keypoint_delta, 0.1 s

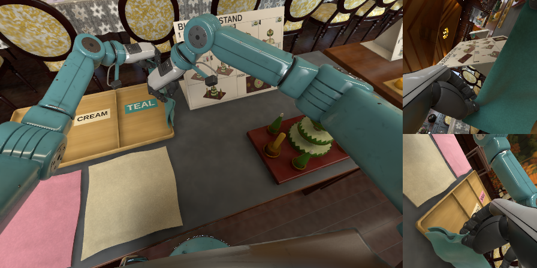R -109 363 395, -9 95 30, -96 0 -28, 0, tips 13 41 123, 24 52 125, 4 58 125. L -167 362 564, 16 81 57, -84 41 -34, 0, tips 15 -40 124, 21 -53 126, 4 -50 125. Base. Head -8 55. Camera 508, 0 82 57, 100 0 0

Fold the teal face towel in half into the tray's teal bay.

R500501499499499501499499501t505524489i495483492m500492496 L499501500t504473488i498519491m501509495 B500500500
